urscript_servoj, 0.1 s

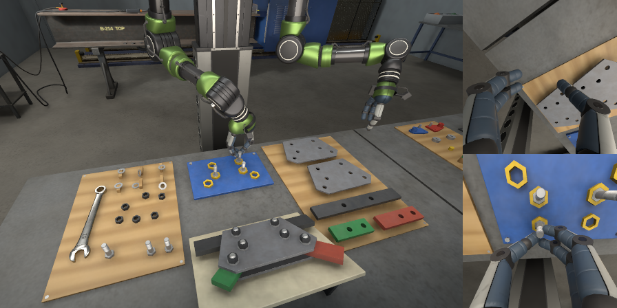R joints -25 -17 103 37 -73 105, 316 -45 50, 0 -3 -100, 5 -100 3, 0, tips 0 -8 145, 12 12 146, -12 4 145. L joints 51 -6 106 40 -96 99, 354 450 132, 0 0 -100, 82 -57 0, 55, tips 0 37 146, 12 -36 146, -12 -36 146. Torso joints 822. Base. Camera 890 -260 537, -74 24 -63, 28 96 4
servoj([-0.4328, -0.2992, 1.7958, 0.6494, -1.2800, 1.8333]) # right
rq_move(255) # right
set_thumb([0.000, -0.008, 0.145]) # right
set_index([0.012, 0.012, 0.146]) # right
set_middle([-0.012, 0.004, 0.145]) # right
servoj([0.8949, -0.0962, 1.8485, 0.6971, -1.6702, 1.7365]) # left
rq_move(143) # left
set_thumb([0.000, 0.037, 0.146]) # left
set_index([0.012, -0.036, 0.146]) # left
set_middle([-0.012, -0.036, 0.146]) # left
set_torso([0.822])
set_base([0.000, 0.000, 0.0000])

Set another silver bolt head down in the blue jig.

servoj([-0.4331, -0.2986, 1.7905, 0.6500, -1.2725, 1.8323]) # right
set_thumb([0.000, -0.005, 0.144]) # right
set_index([0.012, 0.006, 0.144]) # right
rq_move(144) # left
set_thumb([0.000, 0.036, 0.146]) # left
